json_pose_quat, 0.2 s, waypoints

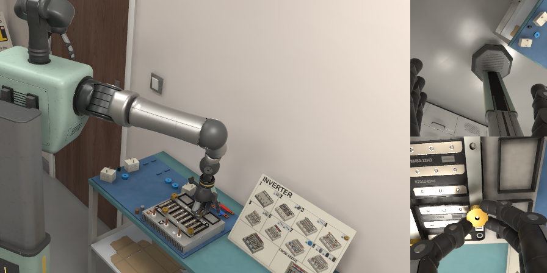R 302 -547 88, -1 -1 -100, 91 -41 -1, 11, tips 0 -16 144, 23 11 146, 0 13 146, -23 77 145. L 438 208 547, 0 0 -100, 0 -100 0, 126, tips 0 76 145, 23 -74 147, 0 -74 147, -23 -74 147. Base. Camera -1084 -878 1239, 84 22 -49, 33 -93 14
{"right": {"position": [0.302, -0.547, 0.088], "rotation": [0.000, -0.839, -0.544, 0.006], "gripper": 0.011, "thumb": [0.000, -0.016, 0.144], "index": [0.023, 0.011, 0.146], "middle": [0.000, 0.013, 0.146], "ring": [-0.023, 0.077, 0.145]}, "left": {"position": [0.438, 0.208, 0.547], "rotation": [0.001, -1.000, 0.000, 0.001], "gripper": 0.126, "thumb": [0.000, 0.076, 0.145], "index": [0.023, -0.074, 0.147], "middle": [0.000, -0.074, 0.147], "ring": [-0.023, -0.074, 0.147]}, "base": [0.000, 0.000, 0.000]}

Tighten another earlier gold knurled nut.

{"right": {"position": [0.301, -0.546, 0.089], "rotation": [0.001, -0.873, -0.487, 0.006], "gripper": 0.000, "thumb": [0.000, 0.007, 0.132], "index": [0.023, -0.007, 0.137], "middle": [0.000, -0.005, 0.137], "ring": [-0.023, 0.078, 0.145]}, "left": {"position": [0.438, 0.209, 0.547]}}
